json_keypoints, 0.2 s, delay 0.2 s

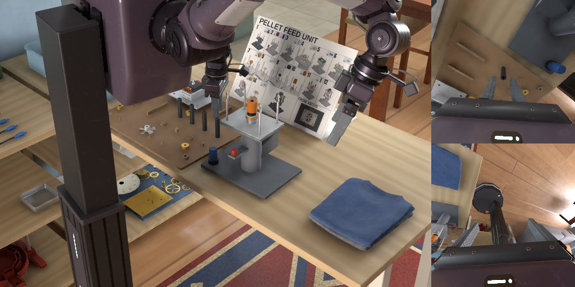R 272 -439 1208, -36 17 -92, -73 -67 16, 110. L 424 241 869, 0 0 -100, -75 -66 0, 30. Base. Camera -538 -1252 1914, 45 70 -55, 84 -55 -1
{"right": {"points": [315.2, -459.8, 1318.2, 318.8, -395.5, 1197.8, 224.4, -482.3, 1218.9]}, "left": {"points": [423.6, 241.3, 989.4, 405.1, 224.8, 869.3, 442.8, 258.0, 869.5]}, "base": [0.0, 0.0, 0.000]}

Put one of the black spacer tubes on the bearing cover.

{"right": {"points": [314.6, -459.5, 1318.4, 318.1, -395.3, 1198.1, 223.6, -482.1, 1219.2]}, "left": {"points": [424.0, 240.6, 978.1, 405.1, 224.3, 858.0, 442.5, 257.9, 858.1]}, "base": [0.0, -0.1, 0.000]}
